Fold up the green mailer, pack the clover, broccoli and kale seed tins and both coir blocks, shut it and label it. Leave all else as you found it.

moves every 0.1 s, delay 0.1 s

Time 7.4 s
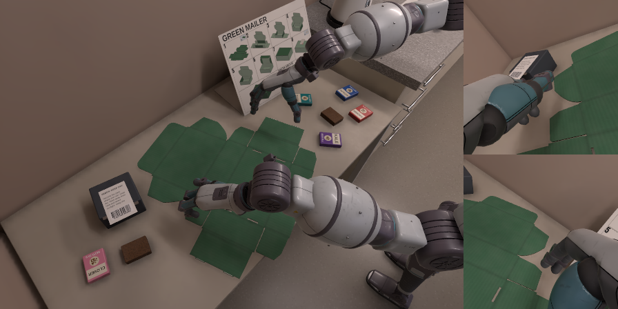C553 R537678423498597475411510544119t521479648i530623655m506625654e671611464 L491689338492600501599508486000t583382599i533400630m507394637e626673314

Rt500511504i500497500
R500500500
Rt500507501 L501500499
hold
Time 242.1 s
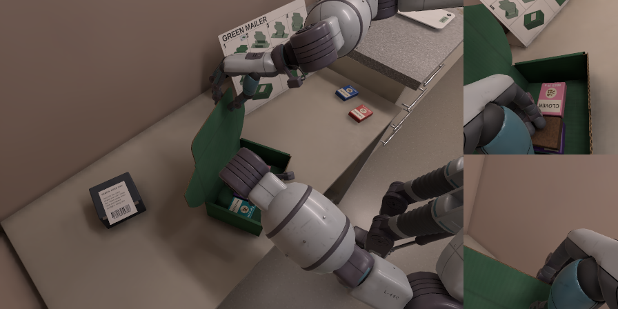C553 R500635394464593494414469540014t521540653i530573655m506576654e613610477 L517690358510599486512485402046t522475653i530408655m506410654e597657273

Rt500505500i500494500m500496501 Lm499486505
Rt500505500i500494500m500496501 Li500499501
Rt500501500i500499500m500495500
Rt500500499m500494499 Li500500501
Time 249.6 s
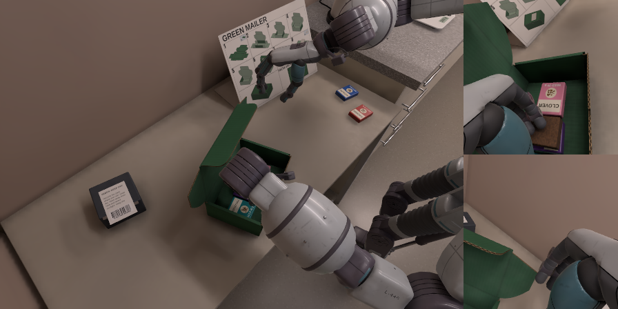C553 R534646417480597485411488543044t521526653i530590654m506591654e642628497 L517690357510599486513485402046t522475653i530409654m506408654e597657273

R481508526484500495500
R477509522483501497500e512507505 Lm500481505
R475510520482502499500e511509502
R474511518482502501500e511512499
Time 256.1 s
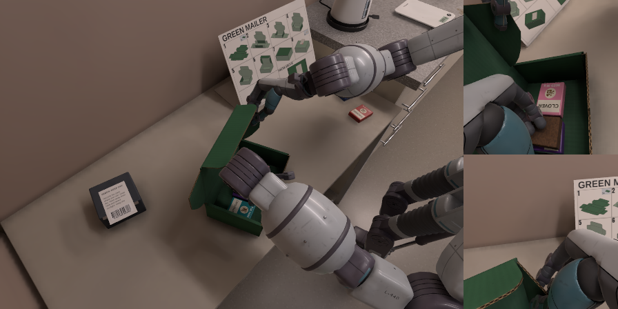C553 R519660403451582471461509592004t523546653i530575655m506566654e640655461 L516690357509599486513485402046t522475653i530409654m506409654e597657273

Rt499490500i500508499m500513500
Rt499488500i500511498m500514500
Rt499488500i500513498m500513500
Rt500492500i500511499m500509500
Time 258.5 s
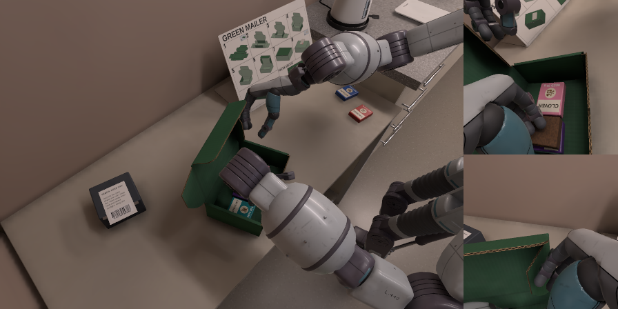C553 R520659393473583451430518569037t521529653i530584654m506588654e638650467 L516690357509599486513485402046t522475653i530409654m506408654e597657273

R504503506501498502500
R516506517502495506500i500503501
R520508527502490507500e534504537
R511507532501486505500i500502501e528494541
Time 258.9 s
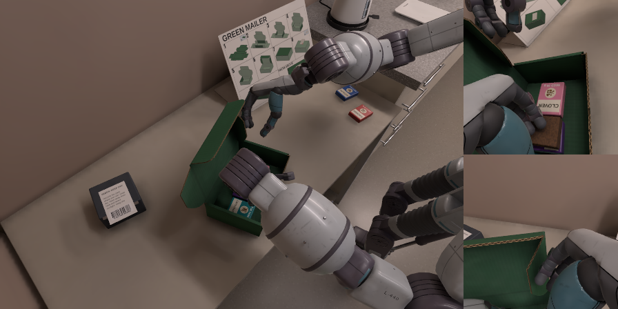C553 R522660396471583452427514567038t521529653i530587654m506588654e643652471 L516690357510599487513486402046t522475653i530409654m506408654e597657273

R499505536500483502500e520484541
R494504540499481500500i500499500
R486502539498482500500
R472502532498484500500
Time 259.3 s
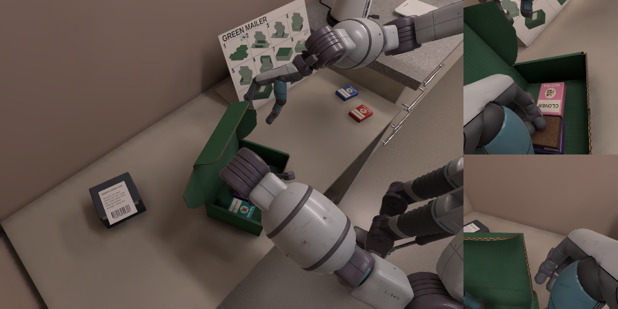C553 R525662409479582447413509549039t521529653i530589655m506588654e652646488 L516690357509599486513485402046t522475653i530409654m506408655e597657273

R467501521499488500500
R478500509
R492501502
hold
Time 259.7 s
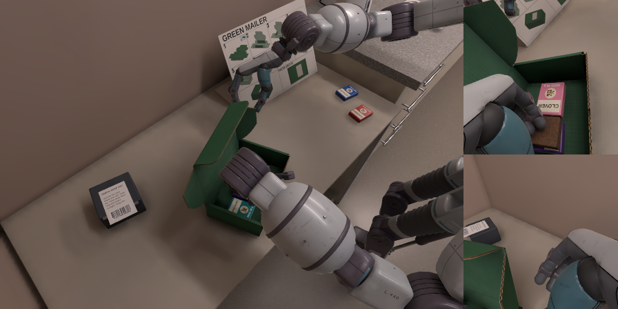C553 R516662419488582443406510533039t521529653i530588655m506588654e648639493 L516690357510599486513485402046t522475653i530409654m506409654e597657273

hold
hold
hold
R498502500
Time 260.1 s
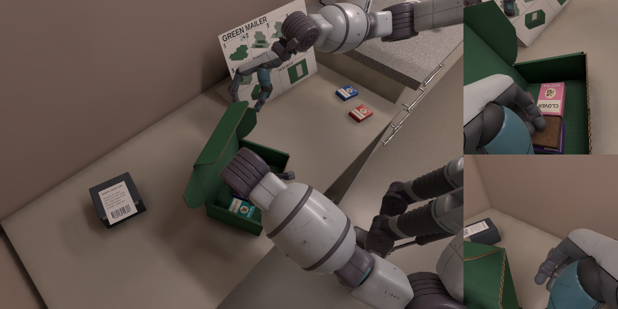C553 R516662419488582443406510534039t521529653i530588655m506588654e648639493 L516690357509599486513485402046t522475653i530409654m506408655e597657273

hold
hold
hold
R490502490497495497500
R482502479494491495500e476490489
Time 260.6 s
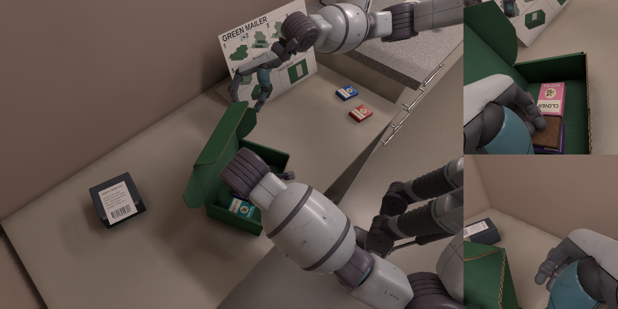C553 R516662418489581443406510533039t521529653i530588655m506588654e648639493 L516690357509599486513485402046t522475653i530409654m506408655e597657273

R478501474493489495500e472489485 Lm501481504
R480502475492490496500e475493482
R485503473491490498500
R488503472491492501500
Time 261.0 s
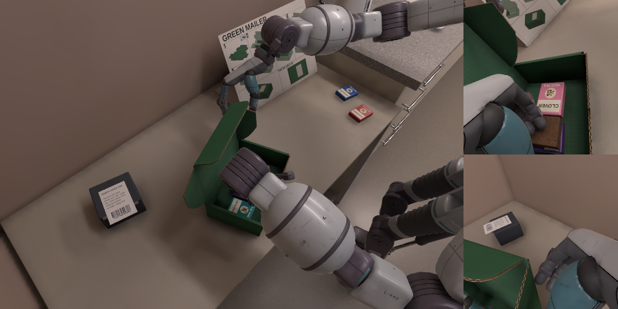C553 R509662407503575434403519516039t521528653i530588655m506588654e638636487 L516690357510599486513485402046t522475653i530409654m506408654e597657273

R488505475491500502500
R486505480492508501500 Lm500481505
R490504488
Rt502501500
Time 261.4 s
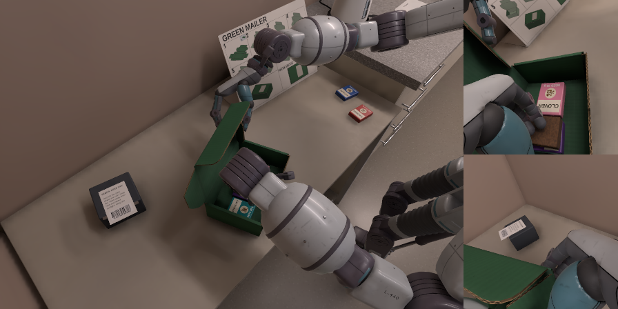C553 R504663398502566425403519515040t520528653i530588655m506588654e634639478 L516690357509599486513485402046t522475653i530409654m506409654e597657273

hold
R498503500500501500500t503501500
R498502500
hold
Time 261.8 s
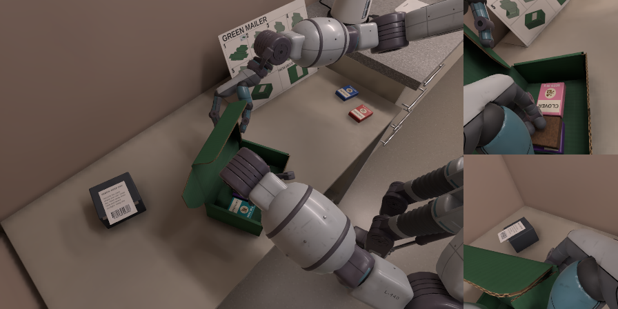C553 R504663397500566425403519516040t521528653i530588655m506588654e634640477 L516690357509599486513485402046t522475653i530409654m506408654e597657273

R498502499500501500500t501500500i500497499m500499500
R497502497500504500500t500500501i500494499m500496500
R496501495500507500500t500500501i500494500m500496500
R496501494501508500500t500501500m500496500
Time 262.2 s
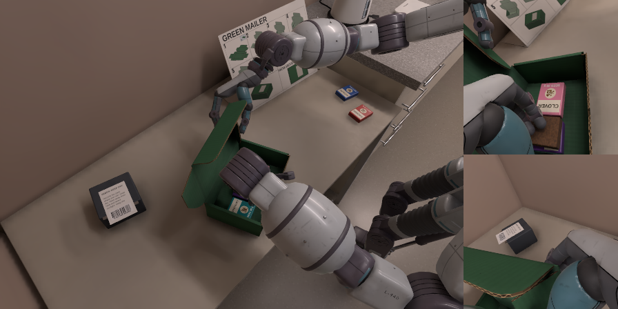C553 R503663397498566425404519520038t521526654i530584654m506585654e634640477 L516690357510599486513485402046t522475653i530409654m506408654e597657273

R496501494501509499500i500496500m500496500e500503497
R496501496i500495500m500496500
Ri500495500m500495500
R498501500500501500500i500501500m500495500
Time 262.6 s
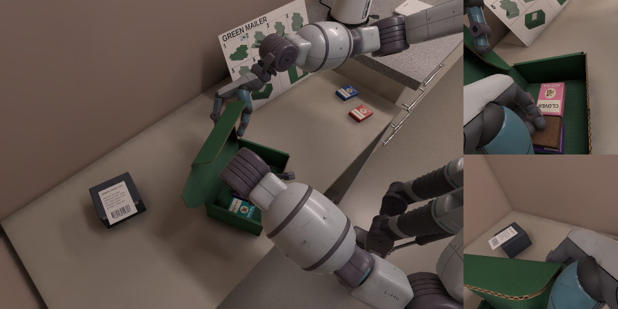C553 R502663395491567426406519529033t520527653i530579655m506580654e635642476 L516690357509599486513485402046t522475653i530409654m506408654e597657273

Rm500495500
Rm500495500
Rt501508499i500495499m500499499
Rt502517497i500489498m500497498
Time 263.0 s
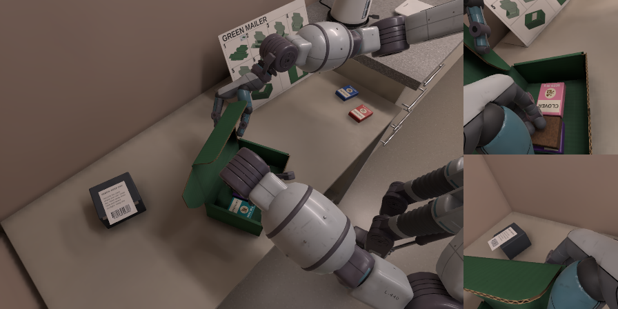C553 R502663395490567426406519529032t520526654i530580655m506576655e635642476 L516690357509599486513485402046t522475653i530409654m506408654e597657273

Rt503525494i499484496m500495497
Rt502521494i499486495m501493497
Rt501515495i500486495m501494498
Rt500509498i500487495m500495499
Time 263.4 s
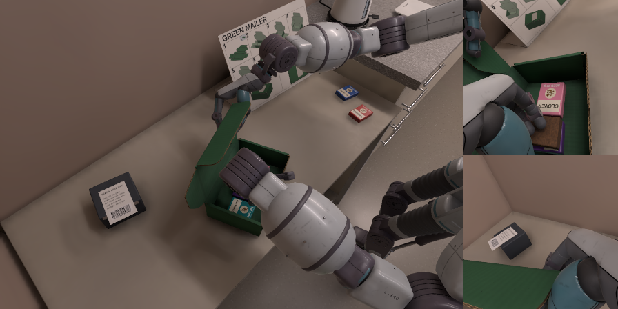C553 R502663394490567426406519530006t522544650i529571653m506572652e635642475 L516690357510599487513485402046t522475653i530409654m506408654e597657273

hold
Ri499488496m500495499
Rt499506499i500490498m500496500
Rm500496499
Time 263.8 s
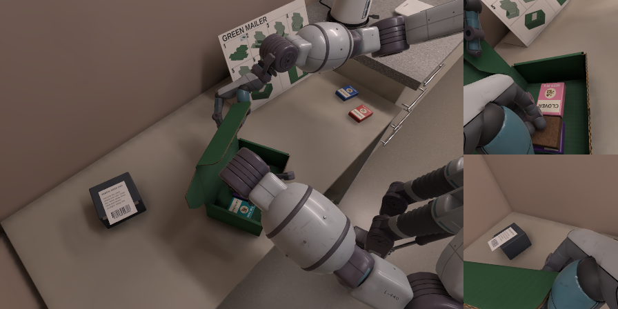C553 R502663395490567426406519530006t522543651i529569653m506570653e635642475 L516690357510599487513485402046t522475653i530409654m506408654e597657273

Rt500508498i500490497m500495499
Rt500510497i499490496
hold
Lm501482504
Rt500512497i500489496m501495498
Rt500514496i500488495m501494497
Rt500516495i500487495m501493497
hold
R498502502500498500500t500508498i500493498m500496499
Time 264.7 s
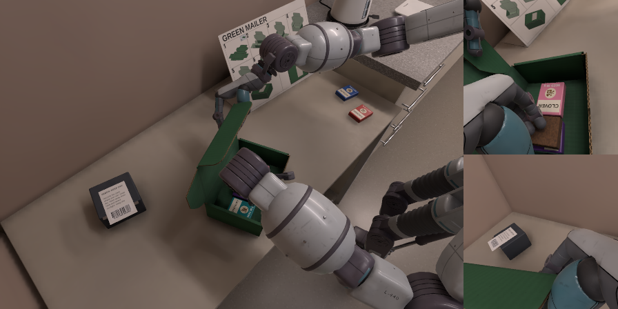C553 R502663395490567426406519530005t522542652i530567654m506568653e635642476 L516690357510599486513485402046t522475653i530409654m506408654e597657273

R497504505499493500500t500501500i500499500m499500500
R496504506499492500500t500499500i500501500m500501500
Rm500502500 Lm500483504
R501502505501496499500t499500499i500501499 Lm500483505
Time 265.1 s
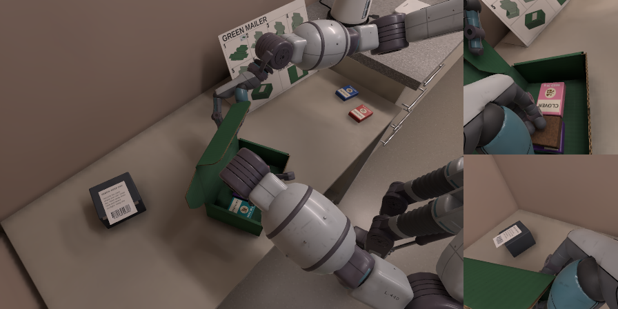C553 R501664396496566425404518522008t522540652i530569654m506569654e634640476 L516690357510599487513485402046t522475653i530409654m506408654e597657273

R507499508502491499500t499500500m500502500
R511497514504491499500t499497500i499504500m500505500
R512496521507496499500t499491500i499512500m500512500
R513497526509501498500t499486500i499517499m500515500
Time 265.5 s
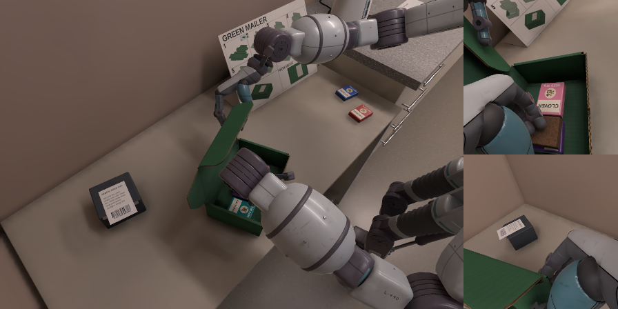C553 R506663400503570428403519514017t522537653i529574654m506573654e634638480 L516690357510599487513485402046t522475653i530409654m506408654e597657273

R513497528510504498500t500487500i500516499m500512500
R515497527509502498500t500494501i501507501m500507501e511488524
R521498526505496499500t500501501i501500501
R521499522501494499500t500504501
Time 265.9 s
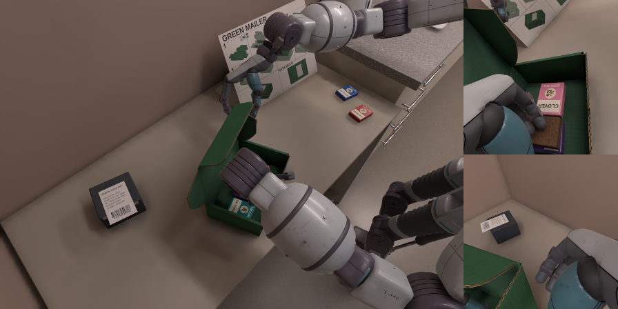C553 R512661412502579438404518519044t521524653i530590654m506587654e638634489 L516690357510599487513485402046t522475653i530409654m506408654e597657273

R512501512t500504500
R502500503500498499500
hold
hold
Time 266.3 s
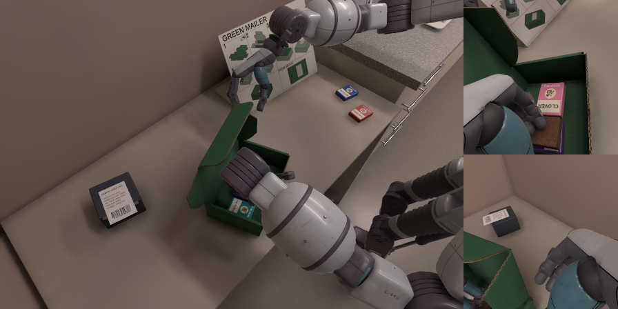C553 R518661416506579439403519515039t521528653i530588654m506588655e643633494 L516690357510599486513485402046t522475653i530409654m506409654e597657273

hold
hold
hold
R499501500
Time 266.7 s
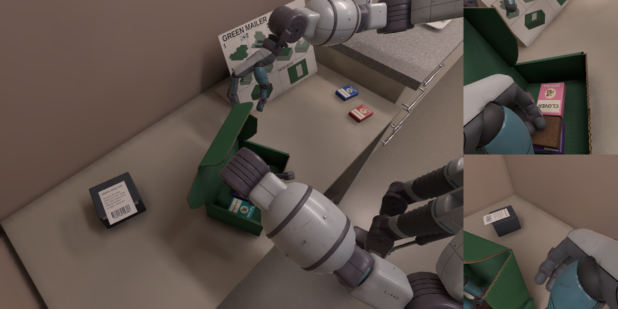C553 R518661416506579439403519514039t521528653i530588654m506588655e643633494 L516690357510599487513485402046t522475653i530409654m506409654e597657273

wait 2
R517503497505500502500t500499500i500501500m500502500 L501495500498500497500t500499500m500491503
R535504493510499505500t500497500i500503500m500504500 L501479500498499497500t500496500i500504500m500502501
R545504490513499506500 L502468499499497498500m500508498e491494499
R546503489513498506500 L505464495502495499500t500496500e499496497
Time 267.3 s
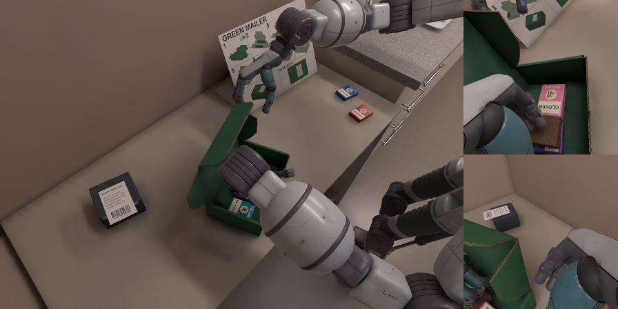C553 R524662415504583444402515515042t521527653i530589654m506589655e648634497 L517687357511598486513484402048t522474653i530410654m506402657e595656272

R543505488513497505500 L516473486507492499500t500497500m500503499e522504490
R538507487512496504500 L523482476510489499500t501488498i500507499m500504499e543511485
R531508483510494503500 L521488471510486499500t499500500i500501500m500501500
R524508480509491502500 L511489471509484500500t500495499i500504499m500504499
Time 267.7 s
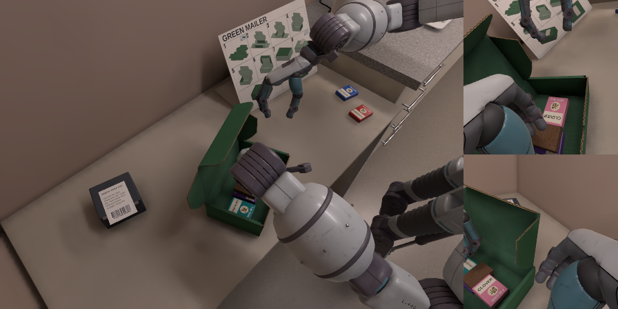C553 R541664411498592461401503514046t521525653i530591655m506592655e656636502 L522674353513599496524493403034t522468653i530414654m506412654e603657269

R515509478508488501500e491494498 L499491474505482499500t499506501i500497501m500499500
R508510476507486500500 L488494476502481498500
R503511475506485500500 L482494477501481498500i500497501
R502511473506485500500 L481495476500481499500
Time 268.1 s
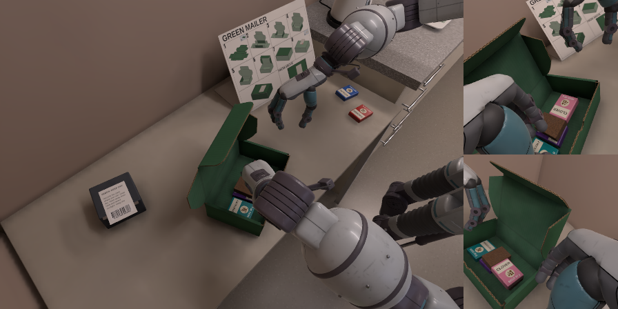C553 R549667402500596472400499498046t521525653i530591655m506592655e654635501 L523669342513599508548501412034t521469653i530415654m506414654e616660266

R497508469505485500500 L482493476500480499500
R491506466505486500500 L481492476500480499500e503504505
R485506464504487500500 L477491477501481498500
R481506463503488501500 L472490478503482497500
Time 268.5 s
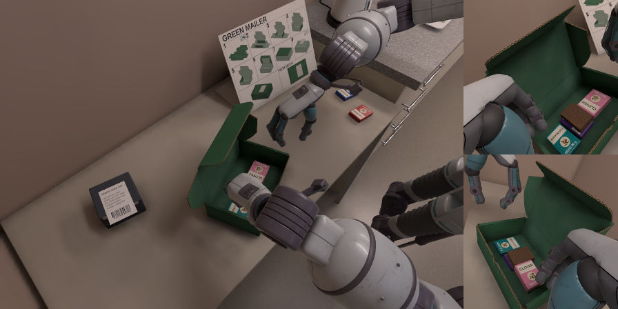C553 R548670390505598481403500477046t521525653i530591655m506592655e643632495 L515666333512598513571501429037t521470653i530414655m506413654e618662267

R477507465503488500500e465490473 L466487479505482496500
R473507469504488498500 L463484481506483495500
R469508474505489497500 L460482481507484494500
R466510479506489495500 L459483483508485493500
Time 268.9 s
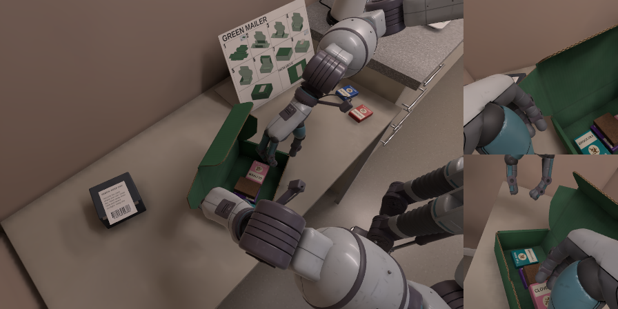C553 R538673376509599488409503460046t521525653i530591655m506592655e628627484 L501660324514596523587500450037t521470653i530414655m506413654e611661270

R465513484506489494500 L457486490510489492500
R467517489505491494500 L454488498511494491500
R477527494504494496500 L452491506512499490500
R487531497503497498500 L454492510513501490500e451481520
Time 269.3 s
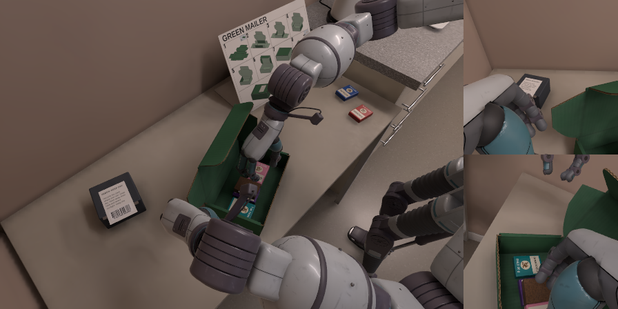C553 R525678369519598498417515447046t521525653i530591655m506592655e614621468 L483653321521590539593494464037t521470653i530414655m506413654e594656274

R495523499 L471496508508501494500e469489515
R499508500500500501500 L490498504
L501500501500500501500
R502498500
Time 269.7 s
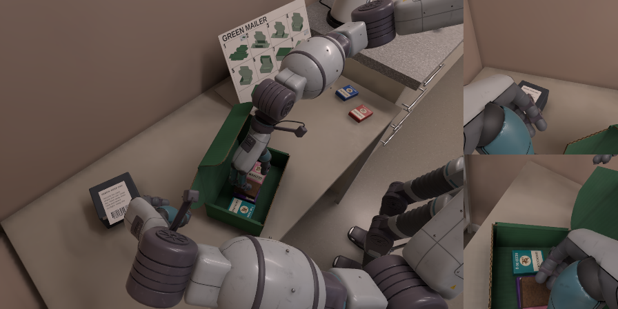C553 R521688368521598501419519445046t521525653i530591655m506592655e612623462 L471651324531582549591489461037t521470653i530414655m506413654e580650279

hold
hold
hold
hold
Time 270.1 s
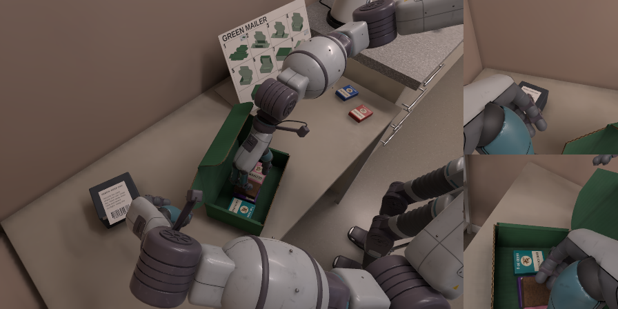C553 R521687368520598501419518445046t521525653i530591655m506592655e612623462 L471651324530582549592490461037t521470653i530414655m506413654e581651279

L500501501
L499501501
hold
hold
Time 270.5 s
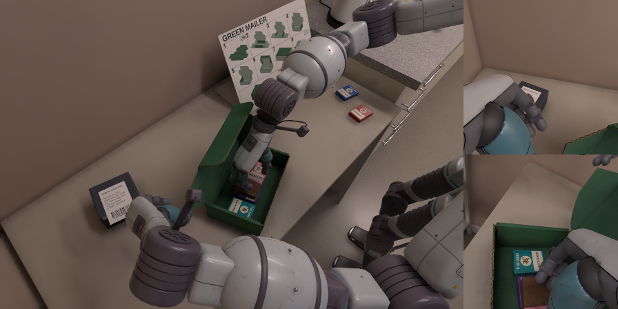C553 R521687368520598501419518445046t521525653i530591655m506592655e612623462 L471651324530582549592490461037t521470653i530414655m506413654e581651279

hold
R500506500
R500512500e501502498
R500516500
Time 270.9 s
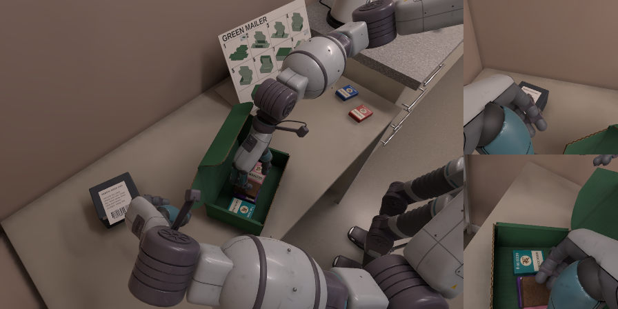C553 R521688369520598501419518445046t521525653i530591655m506592655e612623462 L471651324530582549592490461037t521470653i530414655m506413654e580651279

R499513500 L500500500
R501510500
R502509501
Rm499504502
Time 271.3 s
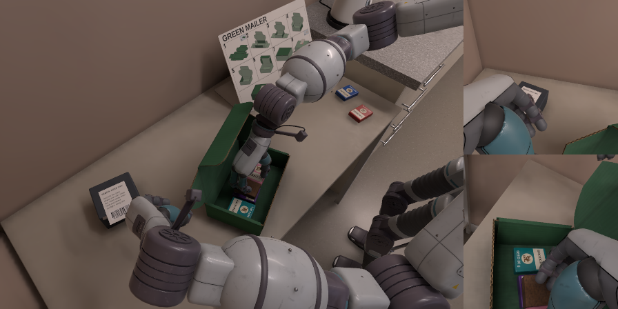C553 R521691368519598501418517444043t521525653i530590654m506588653e612624461 L471651324530582549592490461037t521470653i530414655m506413654e581650279

Ri500502501
Rm499505503 L500501502
Ri500503501m500506503 L505507511
L510514521
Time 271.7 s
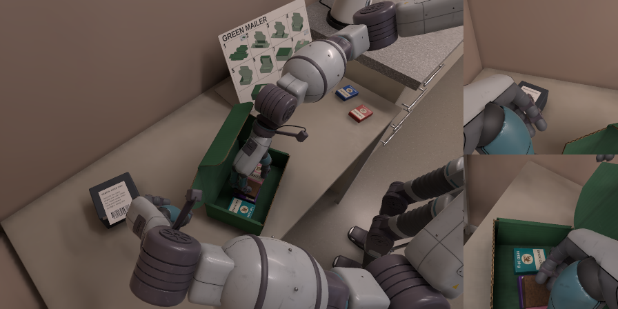C553 R521691368519598501418516445043t521525653i529590654m506588653e613624462 L471651324530582549592490461037t521470653i530414655m506413654e581651280

Rm500507503 L511516524501501499500
Ri501504501m500508503 L509513522
L508512520500500500500
R501509501m500508503 L507512519
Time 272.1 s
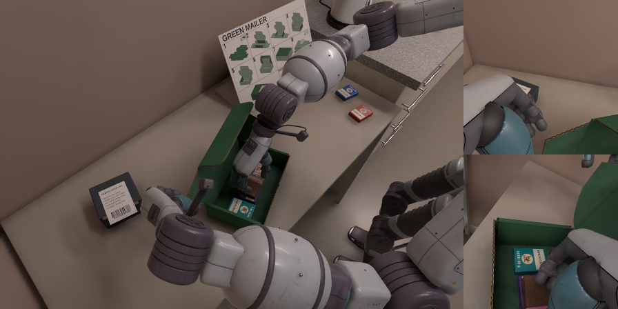C553 R521691368518598501418516445044t521525653i530590655m506589653e613624462 L476657333531581549591489460037t521470653i530414655m506413654e585656283

Rm499509503 L504508512
L500503504
Ri500504500m499509504
Rm499510504
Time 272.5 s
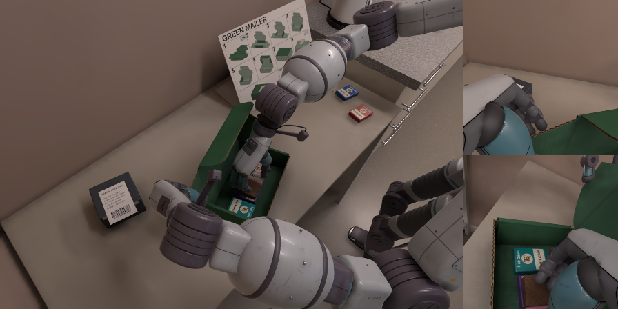C553 R521691368518598501418516445044t521525653i530591655m506589654e613624462 L478660338530582549591489461037t521470653i530414655m506413654e587658284

Ri501504500
Rm500511504
L498500500
Rm500512504
hold
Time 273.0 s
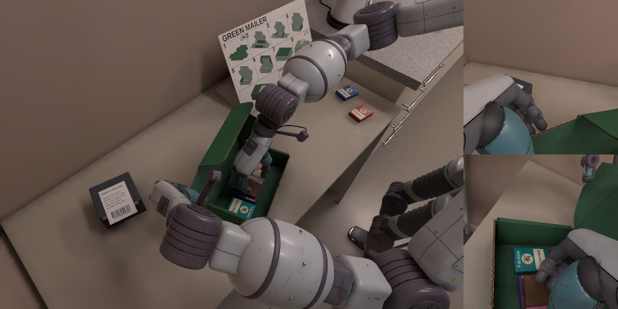C553 R521691368518598501418516445045t521525653i530592654m506589654e613624462 L478660338530582549591489461037t521470653i530414655m506413654e587658285

hold
Ri500502501m500513505 Lt500497500i500504500m500503500
Lt500495500i500505500m500504500
Li500506500m500504500
Ri499501500m500514504 Lt500496500i500506500m500504500
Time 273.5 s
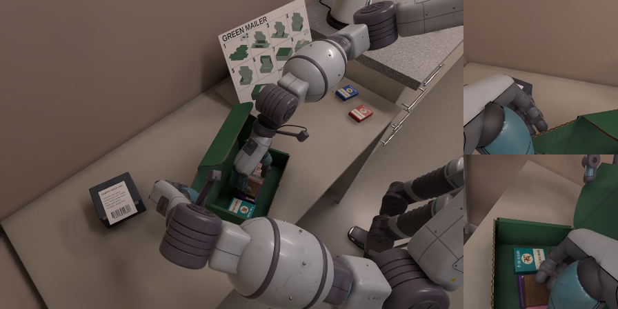C553 R521691368518598501418516445045t521525653i530592655m506590654e613624462 L478660338530582549591489461030t521467653i530418655m506416654e587658285

Lt500497500i500506500m500504500
Lt500497500i500506500m500504500
Rm500515504 Lt500497500i500506500m500504500
Lt500496500i500506500m500504500
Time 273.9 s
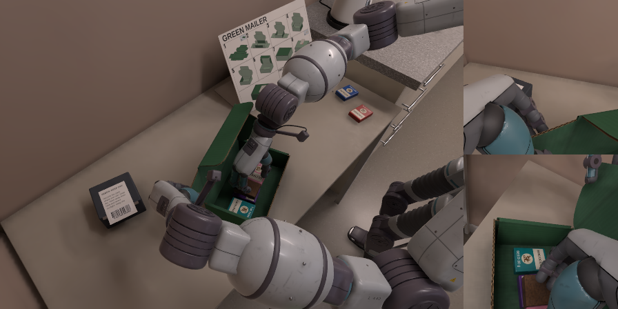C553 R521691368518598501418516445045t521525653i530592655m506590654e613624462 L478660338530582549591489461020t521463653i530425655m506421654e587658285

Ri500500499 Lt500496500i500506499m500504500
Rm499516504 Lt500496500i500506499m500504500
Ri500499500 Lt500496500i500505500m500504500
Lt500496500i500504500m500504500
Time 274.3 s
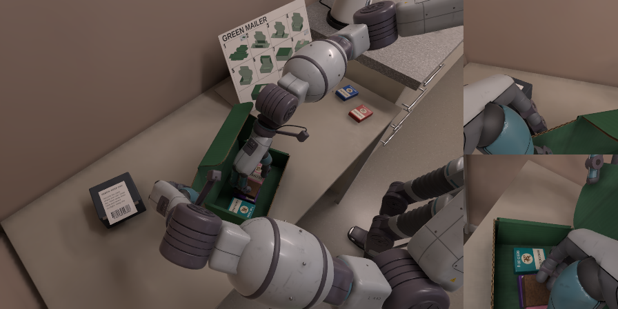C553 R521691368518598501418516445045t521525653i529592654m506590654e613624462 L478660338530582549591489461010t522459653i530432654m506426654e587658284

Rm500517504 Lt500496500i500503500m500505500
Lt500496500m500505500
Lt500501500i499500500m500505500
Rm500517504 Lt500501500i499500500m500505500
